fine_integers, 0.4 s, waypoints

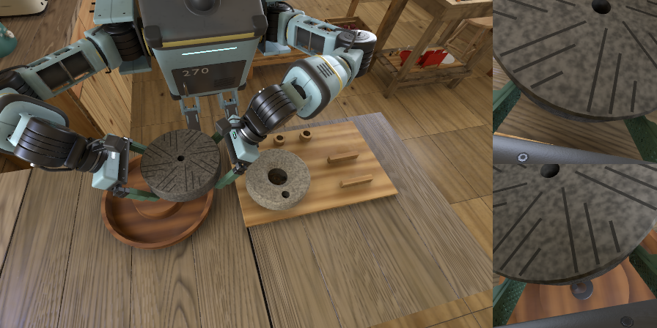R 534 -211 139, 2 64 -77, 100 -5 -1, 110. L 539 -60 138, 0 -65 -76, -100 -1 0, 110. Base. Camera 865 -83 634, -52 17 -84, 26 97 3
53395,-21103,13892,-18669,-17676,-6678,11000,53863,-6005,13802,18218,-18008,6689,11000,0,0,0

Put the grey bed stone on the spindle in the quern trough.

53285,-19987,14690,-18557,-17658,-7006,11000,53400,-6807,14631,17964,-17813,6981,11000,-4,-429,0
